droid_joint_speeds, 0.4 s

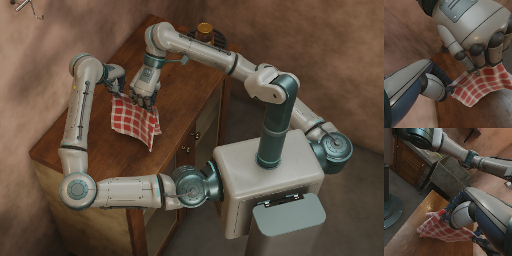R joints 97 -17 114 51 -25 -116 -22, 395 244 1102, 0 0 -100, -73 69 0, 0, tips 15 41 122, 21 57 122, 4 52 125, -13 49 120, -28 65 107. L joints 137 86 68 106 -39 -94 7, 475 328 1102, 0 0 -100, -73 68 0, 0, tips 16 -42 122, 21 -56 121, 4 -53 123, -13 -48 119, -28 -50 106. Torso joints 779. Camera -656 421 2358, 59 -18 -79, -27 -96 1

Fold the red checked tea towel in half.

[0.00, 0.00, 0.00, 0.00, 0.00, 0.00, 0.00, 1.00, 0.000, 0.000, 0.000, 0.000, 0.000, 0.000, 0.000, 0.000, 0.000, 0.000, 0.000, 0.000, 0.000, 0.000, 0.000, 0.00, 0.00, 0.00, 0.00, 0.00, 0.00, 0.00, 1.00, 0.000, 0.000, 0.000, 0.000, 0.000, 0.000, 0.000, 0.000, 0.000, 0.000, 0.000, 0.000, 0.000, 0.000, 0.000, 0.000]
